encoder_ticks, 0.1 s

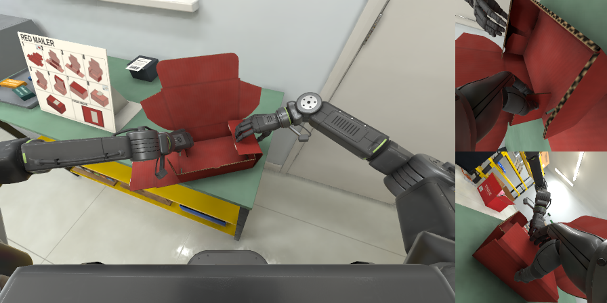R joints 56 44 -64 91 126 -60 -83, 488 -69 844, 6 48 -88, -25 85 45, 66, tips 12 0 104, 18 79 105, 3 78 105, -11 78 102, -24 80 90. L joints 78 58 -101 127 30 -50 19, 485 156 804, 44 28 -86, -49 87 3, 0, tips 12 -34 104, 18 -43 106, 4 -43 105, -10 -42 102, -23 -40 91. Torso joints 623. Base. Head 0 54. Camera 126 0 1283, 58 0 -81, 0 -100 0
2686,2551,1324,3085,3481,1364,1103,66,12,0,104,18,79,105,3,78,105,-11,78,102,-24,80,90,2936,2709,900,3488,2394,1477,2262,0,12,-34,104,18,-43,106,4,-43,105,-10,-42,102,-23,-40,91,623,0,0,2048,2047,2666

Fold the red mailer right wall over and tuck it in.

2691,2537,1318,3081,3503,1368,1089,61,12,5,105,18,76,105,3,77,105,-11,73,102,-23,76,92,2936,2710,900,3488,2394,1479,2262,1,14,-67,85,15,-19,91,4,-37,102,-9,-41,101,-21,-37,90,622,0,0,2048,2046,2666
